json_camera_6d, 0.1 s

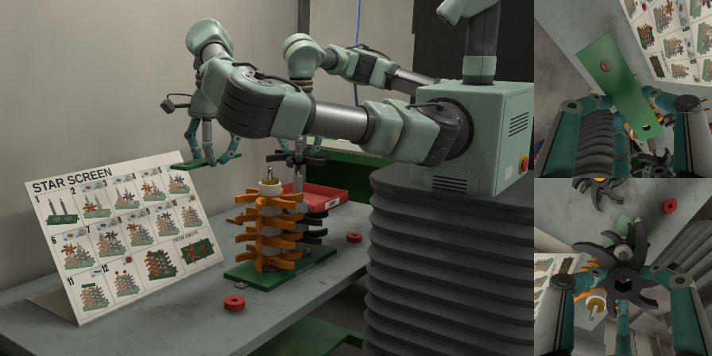R 77 -60 1372, -1 97 25, 83 14 -54, 49, tips 0 -32 146, 28 17 146, -28 17 146. L -115 -39 1174, -1 97 25, -80 -15 59, 38, tips 0 38 147, 14 -16 142, -14 -16 142. Base. Camera 1331, 1 -97 -25
{"right": {"position": [0.077, -0.060, 1.372], "rotation": [0.555, -0.202, 0.807, 0.832, 0.144, -0.536], "gripper": 0.049, "thumb": [0.000, -0.032, 0.146], "index": [0.028, 0.017, 0.146], "middle": [-0.028, 0.017, 0.146]}, "left": {"position": [-0.115, -0.039, 1.174], "rotation": [-0.605, 0.192, -0.773, -0.796, -0.154, 0.585], "gripper": 0.038, "thumb": [0.000, 0.038, 0.147], "index": [0.014, -0.016, 0.142], "middle": [-0.014, -0.016, 0.142]}, "base": [0.000, 0.000, 0.000]}

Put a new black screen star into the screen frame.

{"right": {"position": [0.077, -0.026, 1.380], "rotation": [0.554, -0.202, 0.808, 0.832, 0.143, -0.535], "gripper": 0.034, "thumb": [0.000, -0.010, 0.137], "index": [0.002, 0.001, 0.133], "middle": [-0.002, 0.000, 0.134]}, "left": {"position": [-0.115, -0.040, 1.174], "rotation": [-0.605, 0.191, -0.773, -0.796, -0.156, 0.585], "gripper": 0.023, "thumb": [0.000, 0.014, 0.139], "index": [0.007, -0.004, 0.137], "middle": [-0.007, -0.004, 0.136]}, "base": [0.000, 0.000, 0.000]}
